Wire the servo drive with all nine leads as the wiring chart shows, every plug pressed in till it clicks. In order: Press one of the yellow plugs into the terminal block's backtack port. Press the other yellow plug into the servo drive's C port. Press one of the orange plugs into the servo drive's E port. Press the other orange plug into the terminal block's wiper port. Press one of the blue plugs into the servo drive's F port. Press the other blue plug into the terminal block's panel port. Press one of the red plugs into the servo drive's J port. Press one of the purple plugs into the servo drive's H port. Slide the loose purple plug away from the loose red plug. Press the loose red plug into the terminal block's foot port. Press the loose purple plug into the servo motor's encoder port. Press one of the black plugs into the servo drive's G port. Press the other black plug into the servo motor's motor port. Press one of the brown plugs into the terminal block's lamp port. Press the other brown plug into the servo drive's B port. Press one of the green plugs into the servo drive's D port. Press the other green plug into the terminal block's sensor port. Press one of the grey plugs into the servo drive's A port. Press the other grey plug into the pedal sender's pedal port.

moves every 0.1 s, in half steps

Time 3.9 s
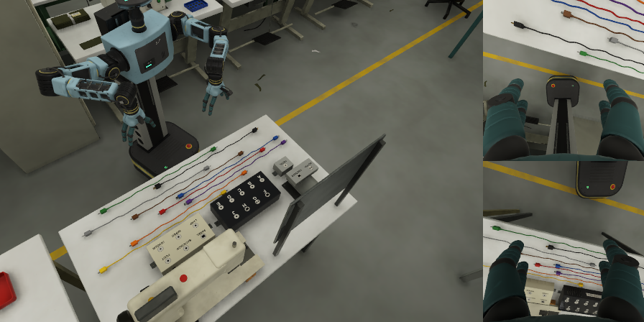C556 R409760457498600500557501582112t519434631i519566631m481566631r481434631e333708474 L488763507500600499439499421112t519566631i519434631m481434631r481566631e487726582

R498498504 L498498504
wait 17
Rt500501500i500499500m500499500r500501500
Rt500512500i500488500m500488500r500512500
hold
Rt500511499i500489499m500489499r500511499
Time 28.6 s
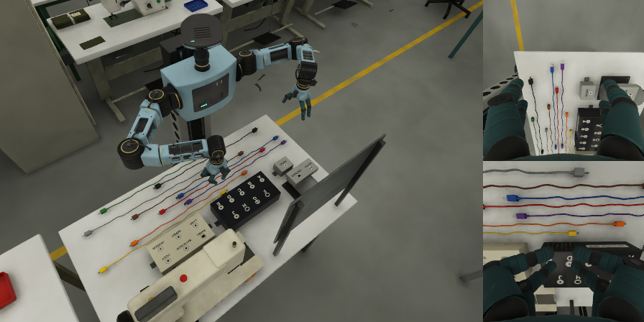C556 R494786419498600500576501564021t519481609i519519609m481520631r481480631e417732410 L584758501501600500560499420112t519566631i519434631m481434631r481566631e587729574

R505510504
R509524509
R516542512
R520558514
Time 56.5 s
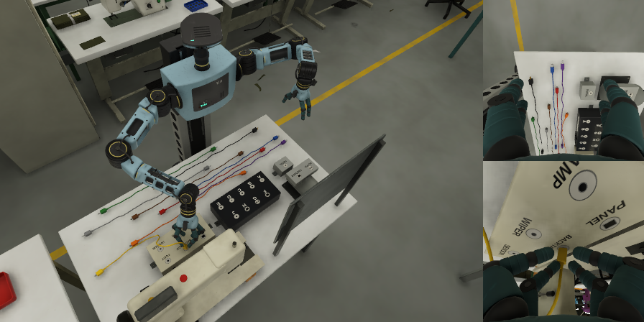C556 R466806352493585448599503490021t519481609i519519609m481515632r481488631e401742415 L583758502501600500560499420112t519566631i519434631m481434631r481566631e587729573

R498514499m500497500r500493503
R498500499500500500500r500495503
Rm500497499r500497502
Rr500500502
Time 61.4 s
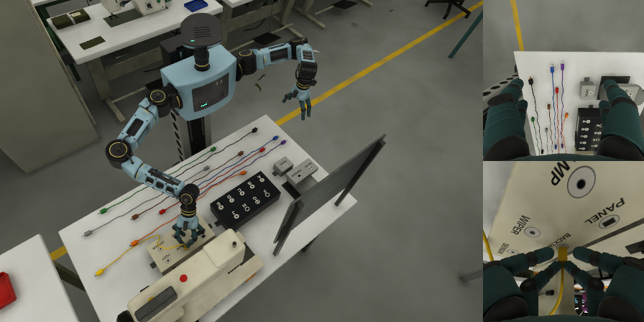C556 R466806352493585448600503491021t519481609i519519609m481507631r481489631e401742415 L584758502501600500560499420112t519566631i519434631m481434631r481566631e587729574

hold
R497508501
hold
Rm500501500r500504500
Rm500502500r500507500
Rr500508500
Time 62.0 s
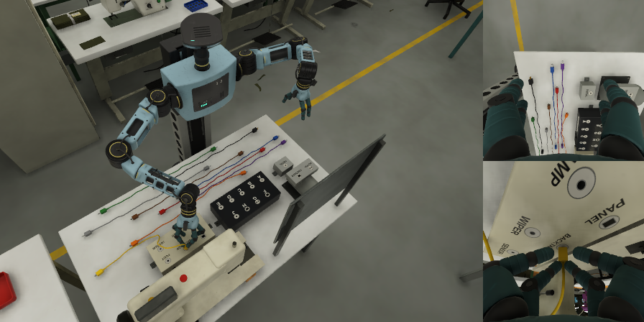C556 R466806352493585448600503490021t519481609i519519609m481509631r481490631e401742415 L584758502501600500560499420112t519566631i519434631m481434631r481566631e587729573

Rr500508500
Rm500496498r500507499
Rm500492497r500506498
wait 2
R498510499
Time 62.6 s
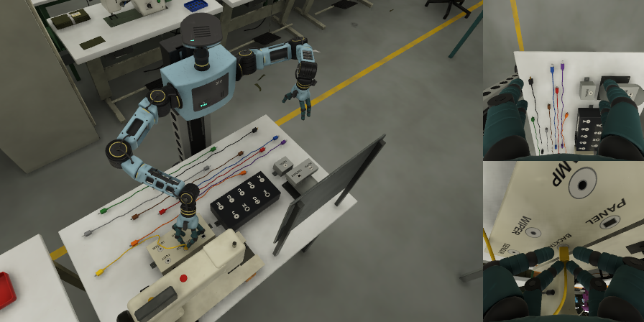C556 R466806352492585448599503490021t519481609i519519609m481511632r481493632e401742415 L583758502501600500560499420112t519566631i519434631m481434631r481566631e587729573

R496510500
R496512500
R496512500
Rm500496499r500499499
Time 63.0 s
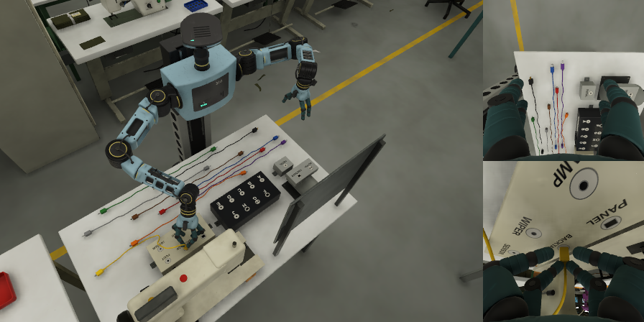C556 R466806352492585447599503490021t519481609i519519609m481511632r481493632e401742415 L584758502501600500560499420112t519566631i519434631m481434631r481566631e587729573

Rm500494499r500497498
R498512499m500491498r500496498
Rm500490498r500498498
R496510500m500491498r500501499
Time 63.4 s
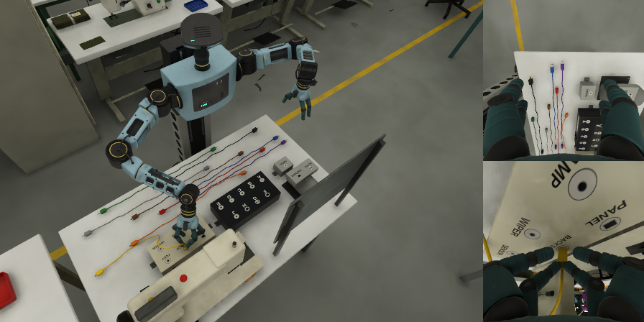C556 R466806352493585447600503491021t519481609i519519609m481506631r481488630e401742415 L584758502501600500560499420112t519566631i519434631m481434631r481566631e587729574

R493512501m500494498r500506500
hold
hold
Rm500503500r500505500
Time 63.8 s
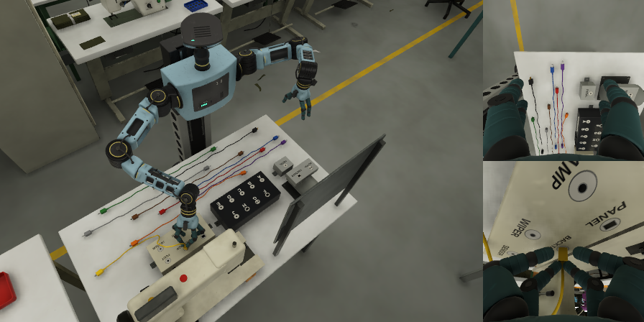C556 R466806352493585447600503491021t519481609i519519609m481507631r481490631e401742415 L584758502501600499560499420112t519566631i519434631m481434631r481566631e587729574

R495514497m500504500r500506500
Rm500505500r500507500
hold
Rm500501501
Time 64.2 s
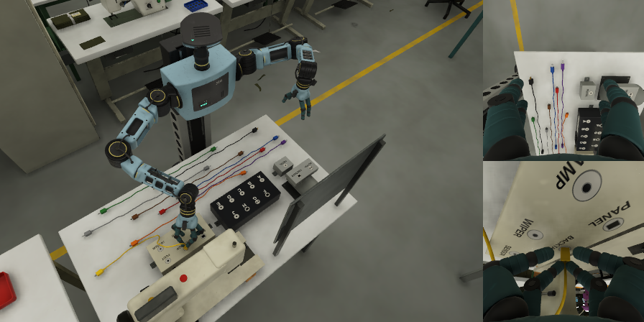C556 R465806352492585447599503490021t519481609i519519609m481511631r481494631e401742415 L583758502501600499560499420112t519566631i519434631m481434631r481566631e587729573

Rm500497502r500502501
hold
hold
hold
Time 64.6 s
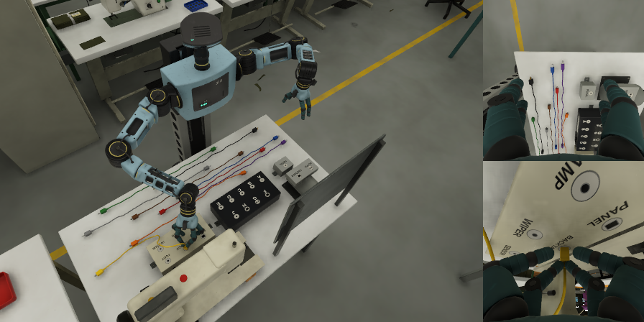C556 R465806352492584447599503490021t519481609i519519609m481509632r481493632e401742415 L584758502501600499560499420112t519566631i519434631m481434631r481566631e587729573

hold
R497504496502500501500m500499498r500499498
R498506495504500500500m500498497r500496498
R500502496r500494499
R499496497m500497497r500496498
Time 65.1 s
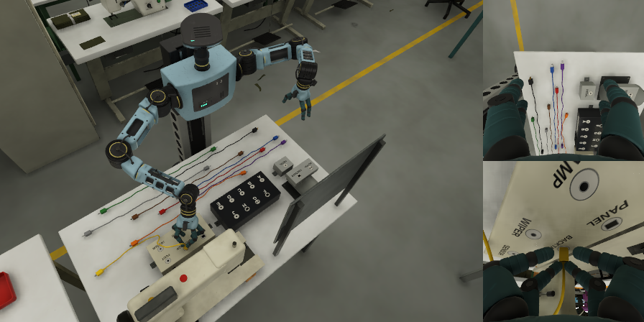C556 R466807352492585448599503490021t519481609i519519609m481508630r481490630e401742415 L584758501501600500560499420112t519566631i519434631m481434631r481566631e587729573

R498492499m500498499r500499500
R498488499m500499501r500503501
Rm500500501r500504501
R498498504m500500501r500504501
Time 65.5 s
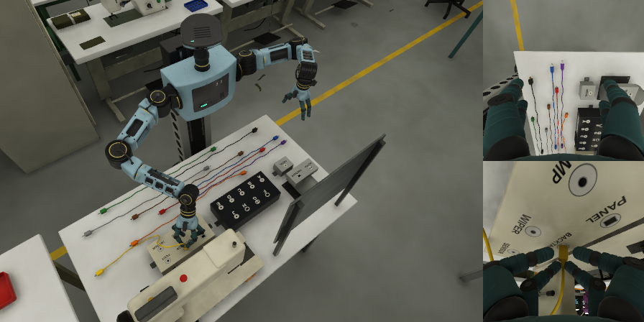C556 R466805351493585449599503490021t519481609i519519609m481509631r481489631e401742415 L583758501501600500560499420112t519566631i519434631m481434631r481566631e587729574

Rr500506500
Rr500508499
R499502502r500508498
Rr500508497
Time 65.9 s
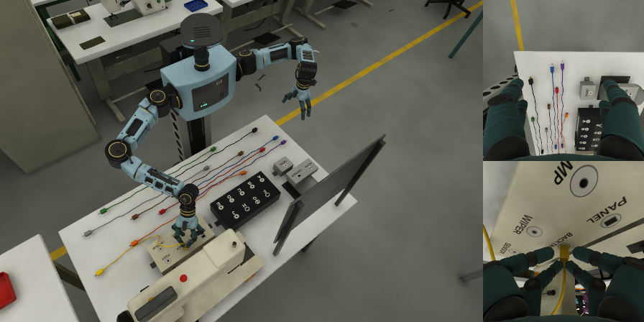C556 R465805352492585448599503490021t519481609i519519609m481510632r481492632e401742415 L583758501501600500560499420112t519566631i519434631m481434631r481566631e587729574

Rm500503499r500504498
Rm500508499r500493499
Rm500508499
Rm500510500r500493499
Rr500491499
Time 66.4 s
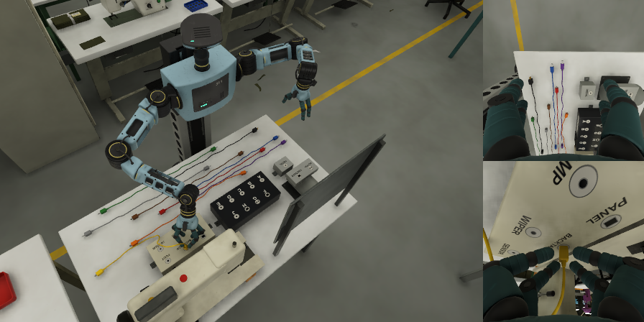C556 R466806352492585449599503490021t519481609i519519609m481518631r481486631e401742415 L584758501501600500560499420112t519566631i519434631m481434631r481566631e587729574

Rr500491500
hold
hold
hold
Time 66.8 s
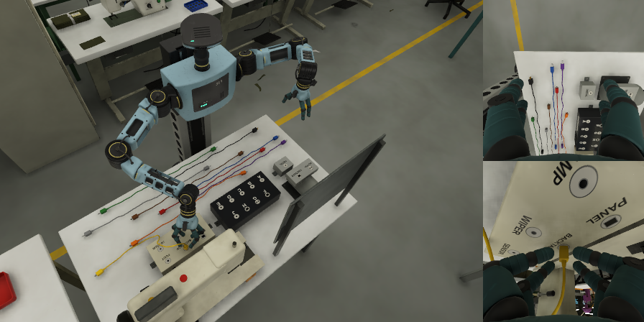C556 R466806352492585449599503490021t519481609i519519609m481523631r481478631e401742415 L583758501501600500560499420112t519566631i519434631m481434631r481566631e587729574

hold
R503488512
R505474527
R506456543
R503446554500498500500
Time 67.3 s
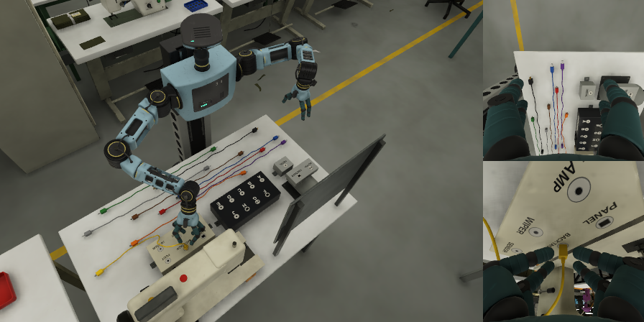C556 R466803354493585449599503490021t519481609i519519609m481523631r481478631e400741416 L583758501501600500560499420112t519566631i519434631m481434631r481566631e587729574

R489444557503492508500
R473450554508484515500
R456458548511478523500
R448462544514476526500
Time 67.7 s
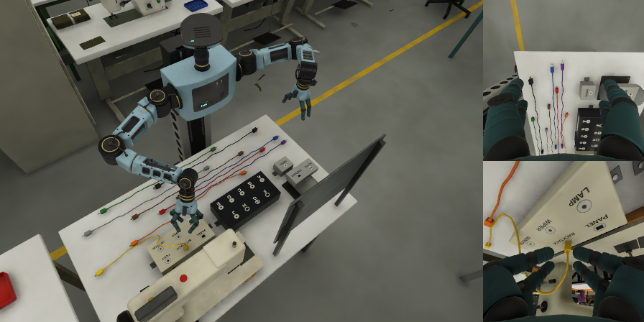C556 R463794364491586450600509498021t519481609i519519609m481523631r481478631e395739418 L583758501501600500560499420112t519566631i519434631m481434631r481566631e587729574

R443466542514474526500
R442468539514474526500
R437470535513474528500
R436472534515472529500
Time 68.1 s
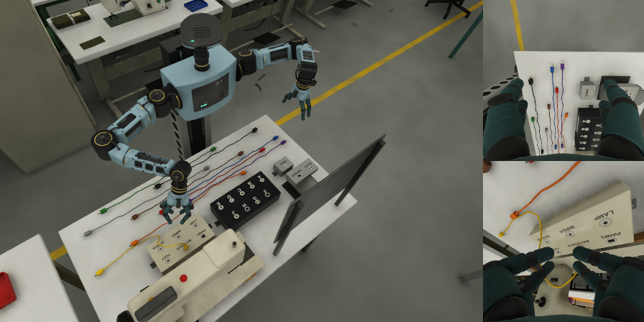C556 R454789371485588455596524514021t519481609i519519609m481523631r481478631e388737422 L583758501501600500560499420112t519566631i519434631m481434631r481566631e587729574

R434474529515472529500
R434476524515474529500
R435478520513474528500
R439480518514474526500
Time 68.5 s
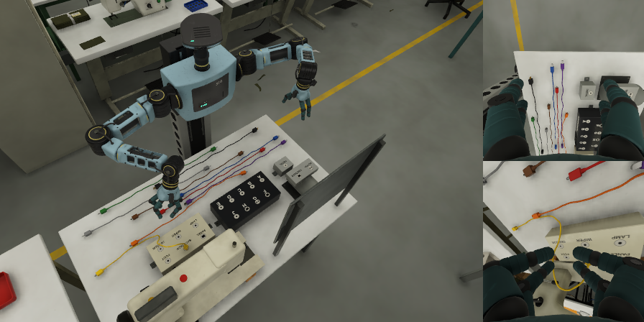C556 R443785375477588459588537531021t519481609i519519609m481523631r481478631e382736427 L583758501501600500560499420112t519566631i519434631m481434631r481566631e587729573

R440482514514474526500
R443484509513474528500
R449486500513474528500
R453488496513474528500
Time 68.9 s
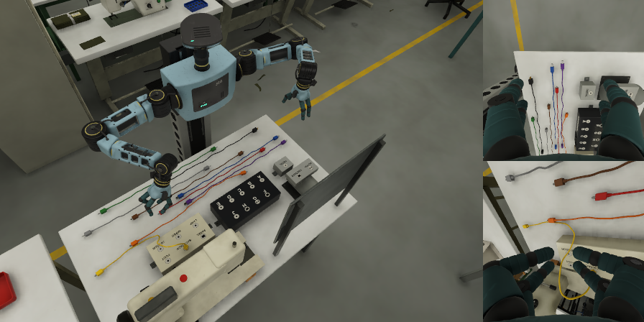C556 R433783377470587462575546547021t519481609i519519609m481523631r481478631e379735431 L583758501501600500560499420112t519566631i519434631m481434631r481566631e587729573

R459492488513472528500
R461494484513472528500
R464496479514474526500
R463498476514474526500
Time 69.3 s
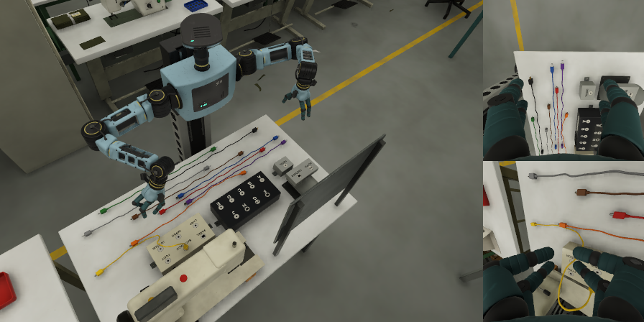C556 R426782375463585463559552562021t519481609i519519609m481523631r481478631e378735432 L583758501501600500560499420112t519566631i519434631m481434631r481566631e587729573

R461500475511474527500
R459502474511472527500
R458504472511472527500
R456508471512474526500
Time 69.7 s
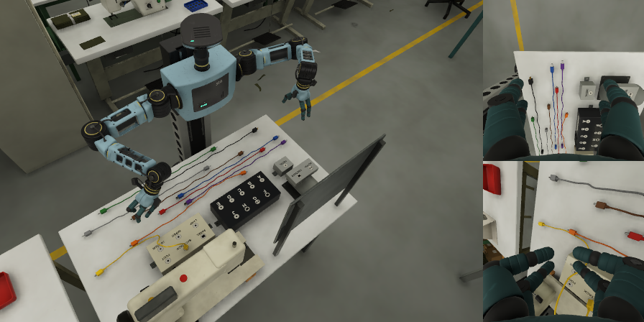C556 R419782370455582463540555573021t519481609i519519609m481523631r481478631e378735432 L583758501501600500560499420112t519566631i519434631m481434631r481566631e587729573

R457510469511474527500
R455512468511474527500
R455512468511472527500
R454514467512472526500
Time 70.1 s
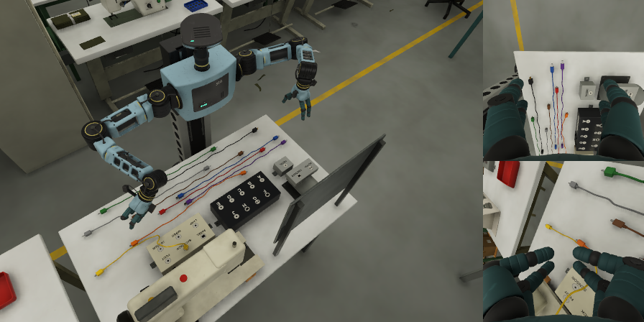C556 R412784365449577462520553582021t519481609i519519609m481523631r481478631e378736432 L583758501501600500560499420112t519566631i519434631m481434631r481566631e587729573

R452514466512472526500
R452514466511474527500
R451514464511474527500
R452516462511472527500
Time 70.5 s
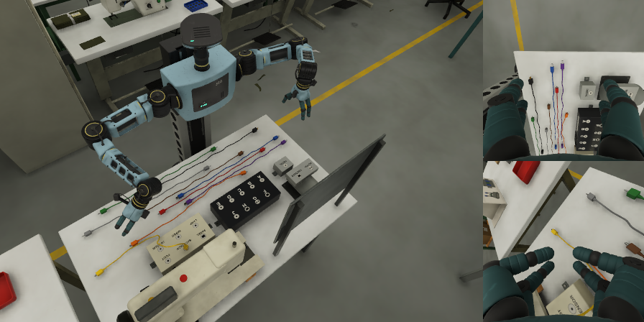C556 R403787359444572460499548588021t519481609i519519609m481523631r481478631e378736432 L583758501501600500560499420112t519566631i519434631m481434631r481566631e587729574

R452518462511472527500
R454520461511472527500
R454522461512472526500
R455524459512472526500
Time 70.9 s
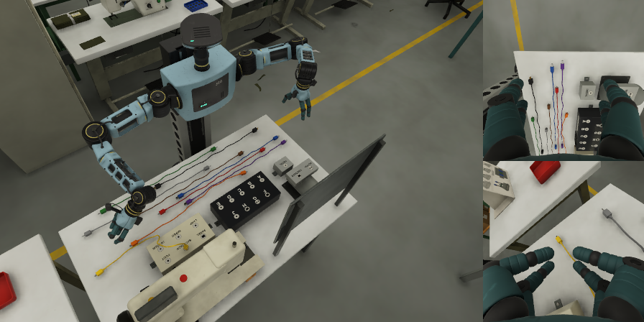C556 R395790352440566456478539589021t519481609i519519609m481523631r481478631e378736432 L583758501501600500560499420112t519566631i519434631m481434631r481566631e587729574

R454524461512472526500
R456524462511472527500
R459526465511472527500
R461530466511472527500
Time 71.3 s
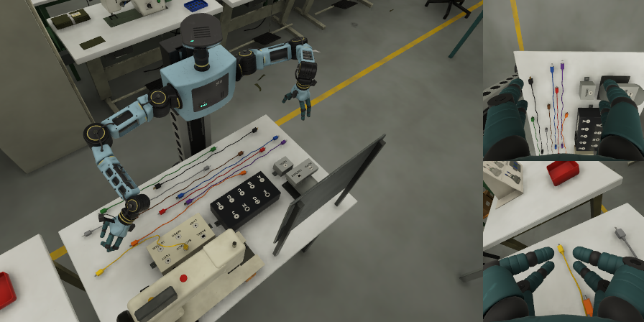C556 R387794345437561451459527587021t519481609i519519609m481523631r481478631e379737431 L583758501501600500560499420112t519566631i519434631m481434631r481566631e587729574

R462536463510472525500
R467544458510472525500
R471554453512472526500
R475562451512472526500
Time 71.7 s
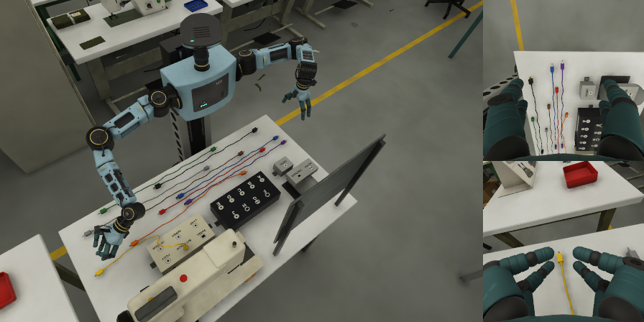C556 R381801337437555445442514581021t519481609i519519609m481523631r481478631e382739428 L583758501501600500560499420112t519566631i519434631m481434631r481566631e587729574

R480564449510474525500e540522466
R484562453510476522500
R488548459507480519500
R490536469505484513500
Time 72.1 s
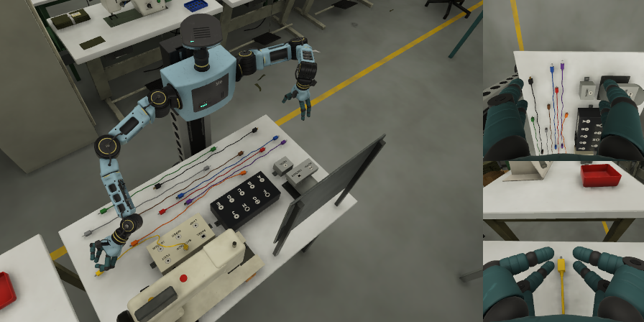C556 R377811329437550440431500572021t519481609i519519609m481523631r481478631e388743423 L583758501501600500560499420112t519566631i519434631m481434631r481566631e587729573

R495522482503490508500
hold
R500502500
hold
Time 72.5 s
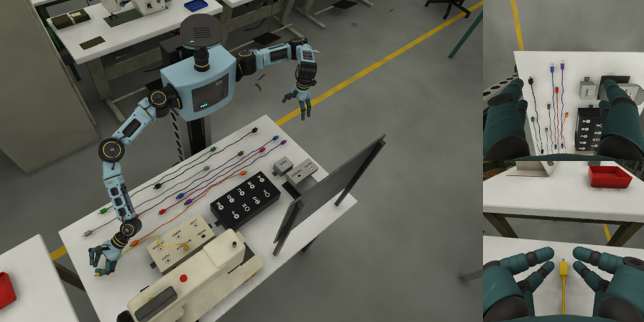C556 R377814326438549438428496569021t519481609i519519609m481523631r481478631e391745421 L583758501501600500560499420112t519566631i519434631m481434631r481566631e587729573

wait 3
R501498503
hold
hold
R502500501
R502504501
R502510501
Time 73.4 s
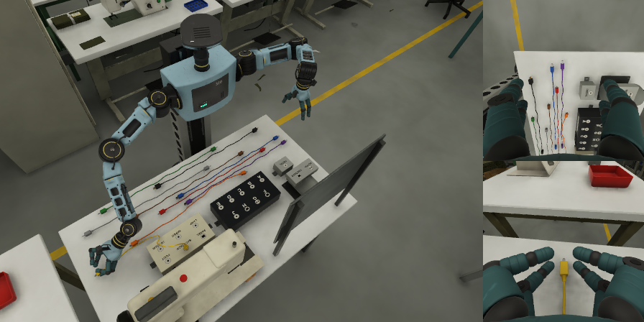C556 R377815326438549438428496569021t519481609i519519609m481523631r481478631e391745421 L583758501501600500560499420112t519566631i519434631m481434631r481566631e587729573

R502512501
R502512501
R502512501
R499512502
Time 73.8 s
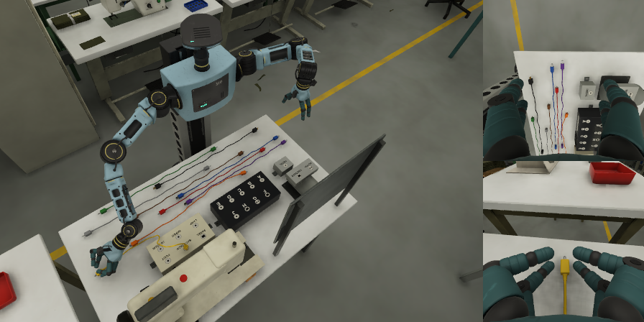C556 R377817326438549438428496569021t519481609i519519609m481523631r481478631e393746420 L583758501501600500560499420112t519566631i519434631m481434631r481566631e587729573

R499512502
R499512502
R501512503
R501512503
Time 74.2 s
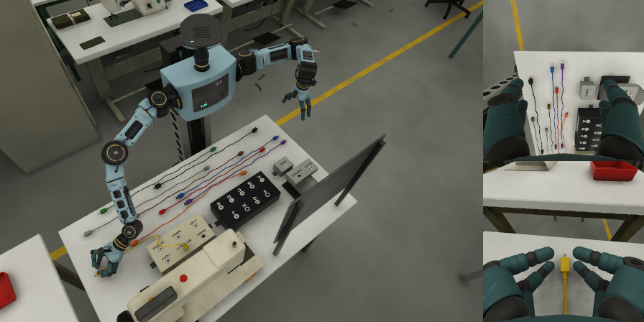C556 R377819326438549438428496569021t519481609i519519609m481523631r481478631e394747420 L583758501501600500560499420112t519566631i519434631m481434631r481566631e587729573

R500512504
R500508504
hold
hold
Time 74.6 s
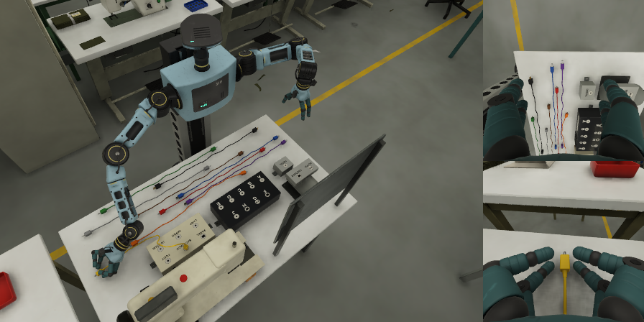C556 R377821326438549438428496569021t519481609i519519609m481523631r481478631e394748419 L583758501501600500560499420112t519566631i519434631m481434631r481566631e587729573

hold
R499500502
R499502502
hold
R498502504
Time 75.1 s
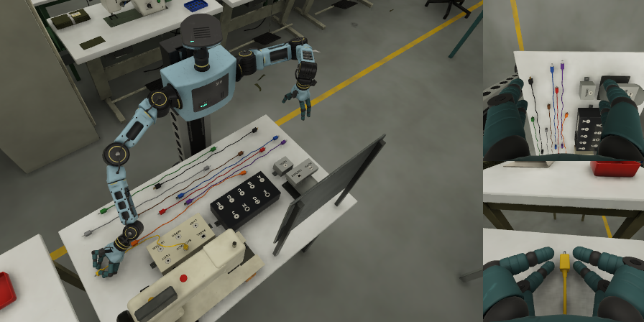C556 R377822326438549438428496569021t519481609i519519609m481523631r481478631e395748419 L583758501501600500560499420112t519566631i519434631m481434631r481566631e587729573

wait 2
R499498502
Rr500501500
Rr500502500
hold
Rr500502499
hold
R501498503m500492500r500503499
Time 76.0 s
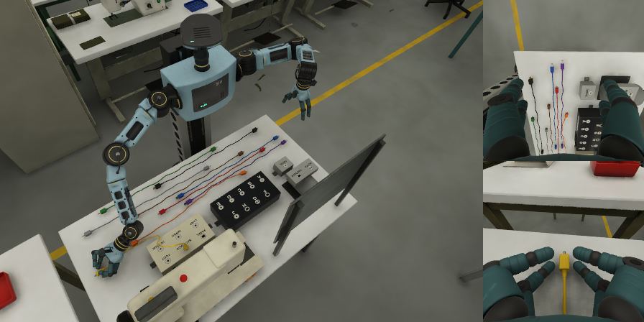C556 R377822326438549438428496569021t519481609i519519609m481523631r481479631e395748419 L583758501501600500560499420112t519566631i519434631m481434631r481566631e587729573

Rm500484495r500512498
Rm500484494r500516494
Rm500484494r500516494
Rm500485493r500516493
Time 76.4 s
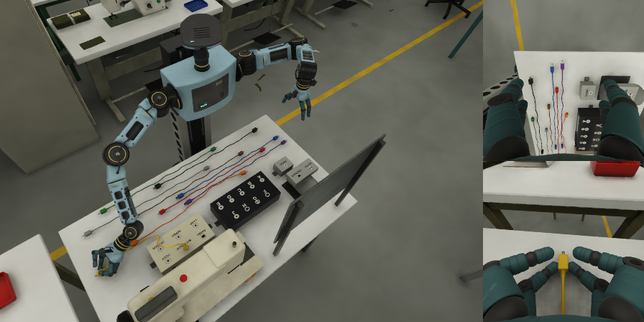C556 R377822326438549438428496569021t519481609i519519609m481513629r481486629e395748419 L583758501501600500560499420112t519566631i519434631m481434631r481566631e587729573

hold
hold
hold
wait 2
R499484502
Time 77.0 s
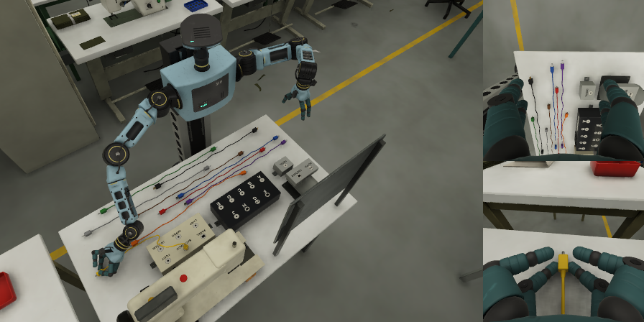C556 R377822326438549438428496569021t519481609i519519609m481513629r481486629e395748419 L583758501501600500560499420112t519566631i519434631m481434631r481566631e587729573

R499466502
R499444502
R501432503499500497500
R506430507500506491500
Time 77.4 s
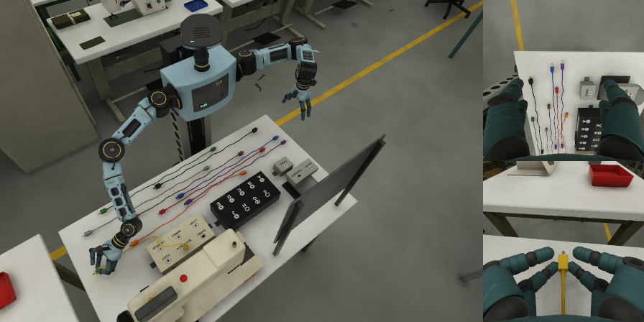C556 R377815326438549438428497569021t519481609i519519609m481513629r481486629e391745421 L583758501501600500560499420112t519566631i519434631m481434631r481566631e587729573

R512434512500514482500
R527440523498520475500
R540444537498522471500
R556450550497524470500
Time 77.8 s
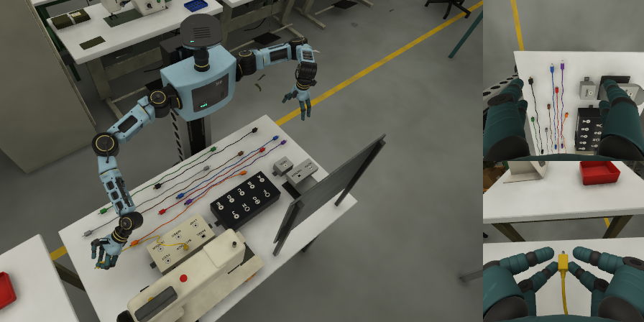C556 R382804331440557444436507577021t519481609i519519609m481513629r481486629e386741424 L583758501501600500560499420112t519566631i519434631m481434631r481566631e587729573

R569454561497524468500
R581460569497524468500
R588464572499524469500
R592470576499524469500
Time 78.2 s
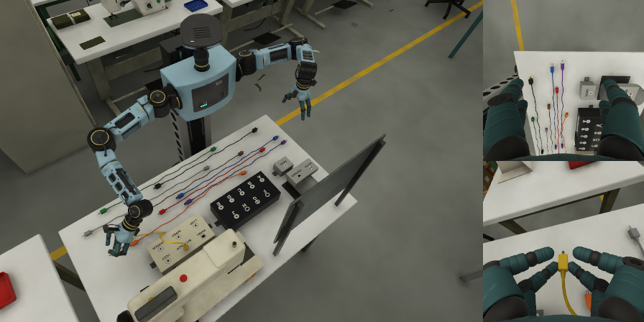C556 R396798342444567451449519584021t519481609i519519609m481513629r481486629e383739427 L583758501501600500560499420112t519566631i519434631m481434631r481566631e587729573

R592472576499526469500
R588476576499526469500
R582480571499524469500
R576484569499524469500
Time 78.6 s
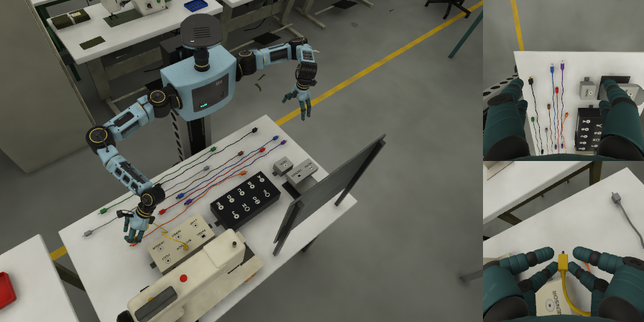C556 R411794354451576457465528589021t519481609i519519609m481513629r481486629e382738427 L583758501501600500560499420112t519566631i519434631m481434631r481566631e587729573

R574488563500522471500
R575488562500522471500
R578490559499522473500
R579492557500522471500
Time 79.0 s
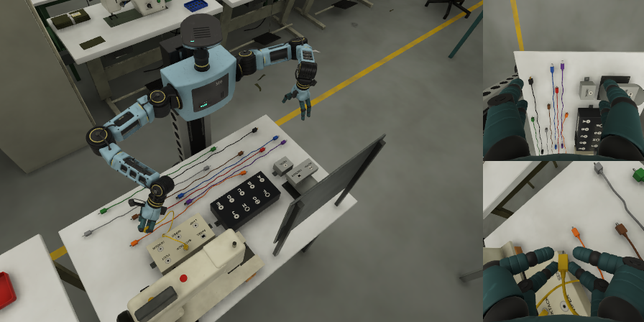C556 R422793363458582461479533592021t519481609i519519609m481513629r481486629e383737427 L583758501501600500560499420112t519566631i519434631m481434631r481566631e587729573

R579494557500520471500
R579494557500520471500
R580492560499520473500
R583492559499522473500e522494482 Le499500497
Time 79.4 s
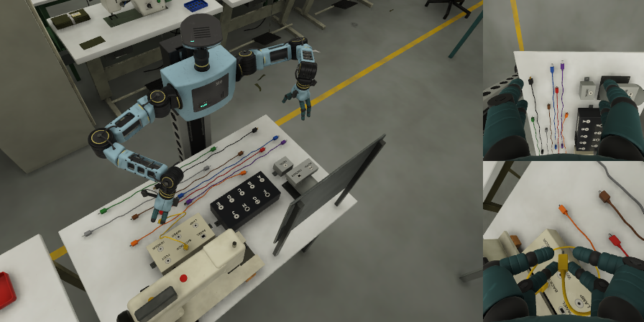C556 R436792372467587464495536593021t519481609i519519609m481513629r481486629e385738425 L583758501501600500560499420112t519566631i519434631m481434631r481566631e587729573

R581496558499522473500
R582498556500522471500
R581500558500520471500
R580500560498520471500
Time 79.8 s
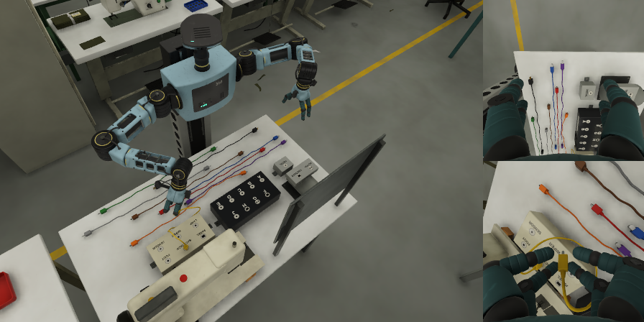C556 R452791382478592467514536592021t519481609i519519609m481513629r481486629e389737422 L583758501501600500560499420112t519566631i519434631m481434631r481566631e587729573

R579500561498520471500
R579500561498520471500
R579500563500520471500
R580500566499520473500
